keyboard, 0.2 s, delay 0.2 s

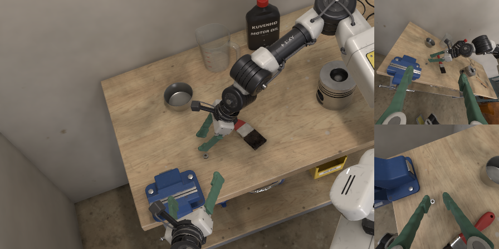R -134 1205 673, -51 86 -5, -11 0 99, 35. L -132 987 412, 4 53 85, 88 -43 23, 124. Camera 1279, -13 85 52, 99 15 0

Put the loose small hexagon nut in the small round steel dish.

R> d1 f8 s7 q2
